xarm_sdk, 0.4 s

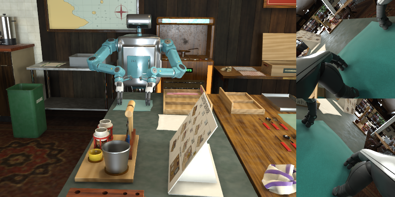R 582 -89 18, -1 0 -100, 100 6 -1, 67, tips 15 6 125, 21 88 125, 4 88 125. L 585 108 19, 0 0 -100, -100 5 0, 67, tips 15 -6 125, 22 -88 126, 4 -88 126. Base. Camera 2456 212 601, -96 -5 -28, -6 100 1
right.set_servo_cartesian([582.4, -89.1, 18.4, -179.6, 0.0, 93.3])
right.set_gripper_position(590)
right.move_thumb(15.0, 6.2, 124.7)
right.move_index(21.1, 88.0, 125.4)
right.move_middle(4.0, 87.7, 125.4)
left.set_servo_cartesian([584.7, 108.5, 19.2, -179.8, -0.2, -92.6])
left.set_gripper_position(590)
left.move_thumb(15.2, -6.2, 124.7)
left.move_index(21.6, -88.0, 125.8)
left.move_middle(4.1, -87.7, 125.7)
base.move(0.0, 0.0, 0.0)

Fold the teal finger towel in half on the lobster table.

right.set_servo_cartesian([582.6, -89.1, 9.8, -179.6, 0.0, 93.3])
right.set_gripper_position(591)
right.move_thumb(15.1, 6.6, 124.7)
right.move_index(21.0, 88.2, 125.4)
right.move_middle(4.1, 87.9, 125.4)
left.set_servo_cartesian([584.8, 108.7, 10.4, -179.8, -0.2, -92.6])
left.set_gripper_position(591)
left.move_index(21.5, -88.2, 125.8)
left.move_middle(4.2, -87.8, 125.9)
base.move(-0.1, 0.2, 0.0)
